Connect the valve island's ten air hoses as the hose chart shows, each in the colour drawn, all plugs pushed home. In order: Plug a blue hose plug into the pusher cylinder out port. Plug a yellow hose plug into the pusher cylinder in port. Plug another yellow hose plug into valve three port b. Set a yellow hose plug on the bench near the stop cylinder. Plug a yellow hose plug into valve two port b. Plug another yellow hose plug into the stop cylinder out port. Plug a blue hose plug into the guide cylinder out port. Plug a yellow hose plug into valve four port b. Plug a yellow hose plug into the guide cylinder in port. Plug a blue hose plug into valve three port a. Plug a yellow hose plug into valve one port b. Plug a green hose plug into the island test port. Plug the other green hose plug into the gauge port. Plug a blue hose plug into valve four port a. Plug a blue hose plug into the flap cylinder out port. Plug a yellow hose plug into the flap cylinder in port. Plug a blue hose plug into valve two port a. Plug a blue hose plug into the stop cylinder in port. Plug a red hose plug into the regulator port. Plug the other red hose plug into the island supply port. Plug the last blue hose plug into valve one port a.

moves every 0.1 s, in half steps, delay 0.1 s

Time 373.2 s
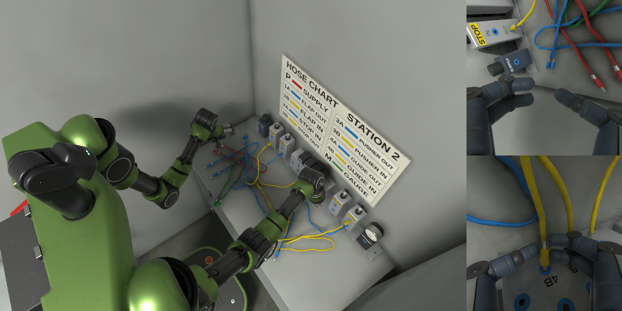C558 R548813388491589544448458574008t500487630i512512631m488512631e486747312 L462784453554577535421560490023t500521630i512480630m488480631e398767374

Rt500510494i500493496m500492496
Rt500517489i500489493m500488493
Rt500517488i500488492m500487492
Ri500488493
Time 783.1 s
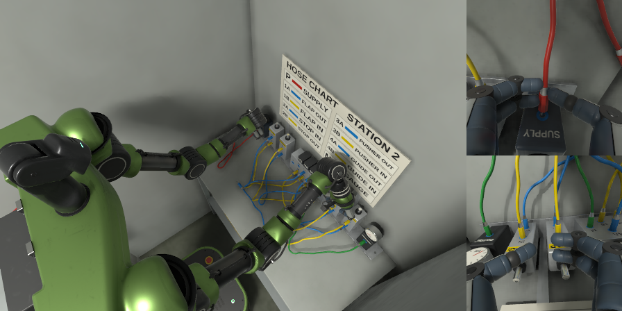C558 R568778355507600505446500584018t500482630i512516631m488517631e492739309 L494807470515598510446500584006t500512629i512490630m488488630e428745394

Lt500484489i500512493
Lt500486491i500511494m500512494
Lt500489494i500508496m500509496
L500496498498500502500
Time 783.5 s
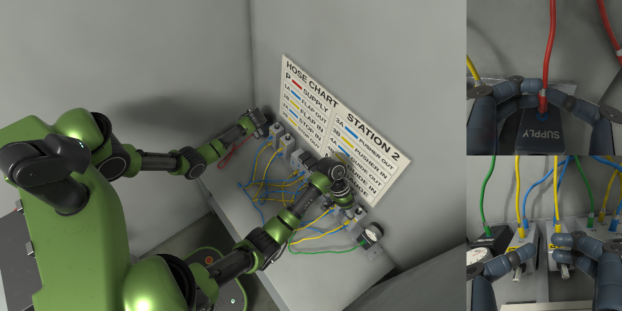C558 R568778355507600505446500584018t500482630i512516631m488517631e492739309 L494807470515598510446500584005t500511627i512490630m488488630e428745394

L498494498495502509500m500509495
L498492500492502513500
L498492500490502515500
L500492500492502513500
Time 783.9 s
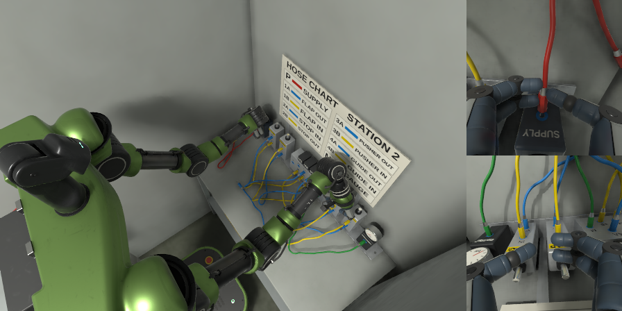C558 R568778355507600505446500584018t500482630i512516631m488517631e492739309 L493807470509599505447500585005t500511628i512490630m488488630e431742397

L502494500t500487492i500510494m500511494
L504496501t500486490i500511493m500512493
L506496503t500484489i500513492m500513492
L506496503
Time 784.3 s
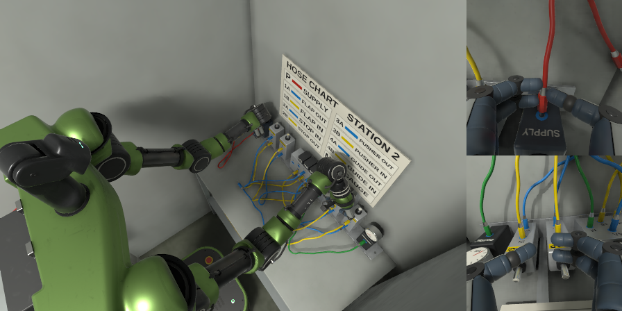C558 R568778355507600505446500584018t500482630i512516631m488517631e492739309 L493806471505600503447500585005t500511627i512490630m488488630e433740398

L506496503t500485490
hold
L504496501
hold
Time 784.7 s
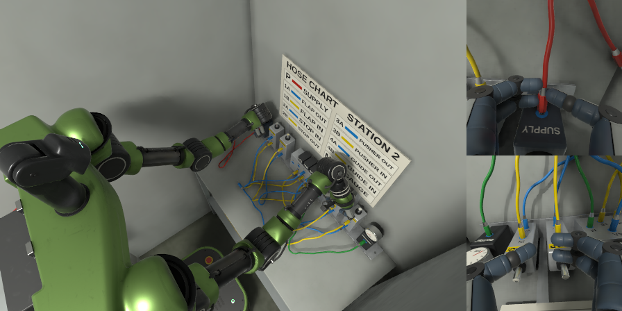C558 R568778355507600505446500584018t500482630i512516631m488517631e492739309 L494806471505600503447500585004t500510627i512490630m488488630e434739399

hold
hold
hold
L502496500500500500500
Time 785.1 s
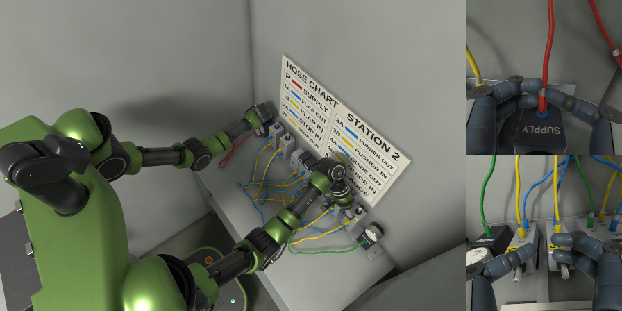C558 R568778355507600505446500584018t500482630i512516631m488517631e492739309 L494806471505600503447500585004t500510627i512490630m488488630e435739399

L502496500500500502500
L504496501
L506496501
L508496503500500500500
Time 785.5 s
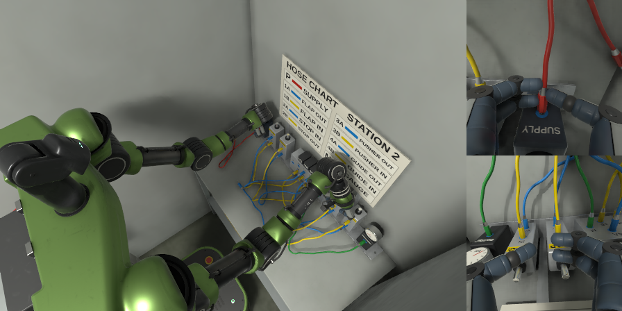C558 R568778355507600505446500584018t500482630i512516631m488517631e492739309 L494806471504600503447500585004t500510627i512490630m488488630e435738400

L509496505
L511496505
L511496505
L513496506
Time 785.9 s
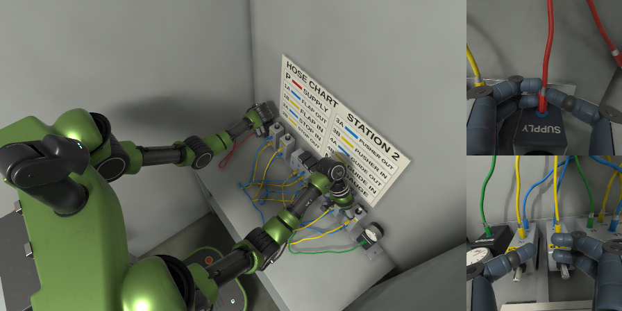C558 R568778355507600505446500584018t500482630i512516631m488517631e492739309 L495806471504600502447500585004t500510627i512490630m488488630e436737400

L513496506
hold
L511496505
hold
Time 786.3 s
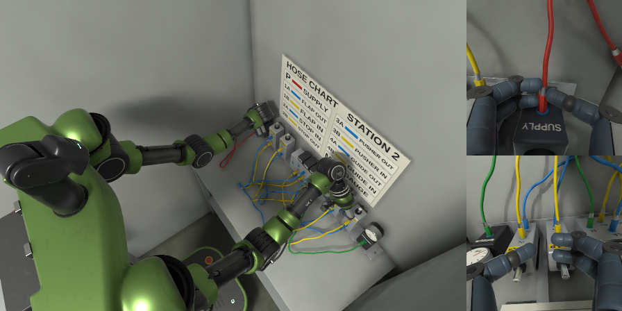C558 R568778355507600505446500584018t500482630i512516631m488517631e492739309 L496806472504600502447500585004t500510627i512490630m488488630e437736401

hold
hold
hold
hold
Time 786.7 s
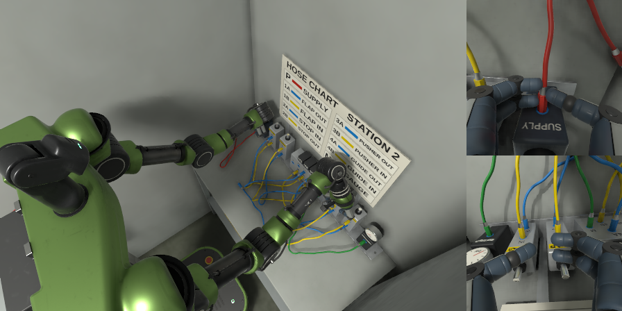C558 R568778355507600505446500584018t500482630i512516631m488517631e492739309 L496806472504600502447500585004t500510627i512490630m488488630e437736401

hold
hold
L504496501
L502496498
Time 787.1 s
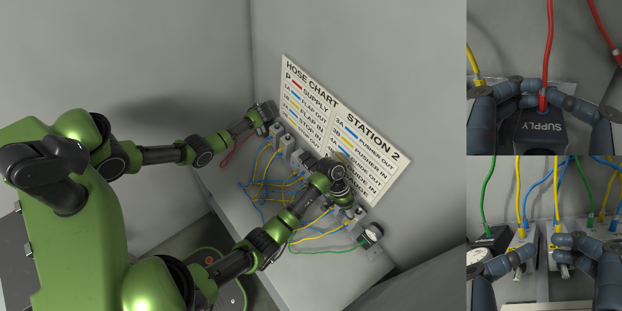C558 R568778355507600505446500584018t500482630i512516631m488517631e492739309 L496806472504600502447500585004t500510627i512490630m488488630e437736401

L498496496
L498496496
hold
hold
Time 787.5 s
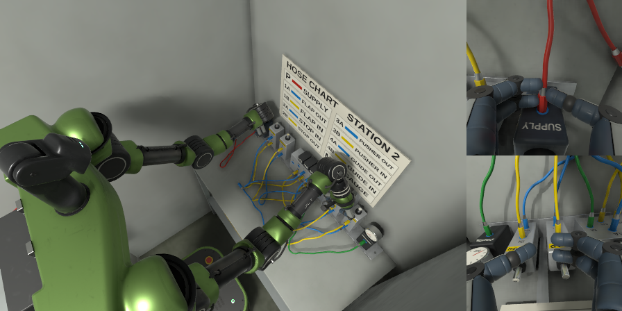C558 R568778355507600505446500584018t500482630i512516631m488517631e492739309 L496806472504600503447500585004t500510627i512490630m488488630e436737400

hold
Lt500487491i500511493m500512493
Lt500494497i500504497m500506497
Lt500504501i500496500m500498500
Lt500507502i500494500m500496500
